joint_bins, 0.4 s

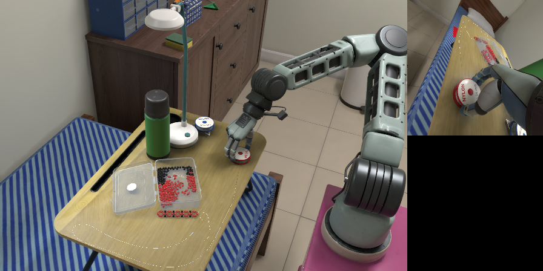R joints -92 -66 -76 138 -52 45 -20, 639 -95 282, 0 0 -100, 42 91 0, 54, tips 13 6 105, 20 73 105, 5 72 105, -8 33 52, -18 33 47. Camera 393 856 1109, 28 -73 -62, -92 -39 5

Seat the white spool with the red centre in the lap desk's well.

129 129 134 126 134 132 127 126 128 128 128 128 128 128 128 128 128 128 128 126 128 129 126
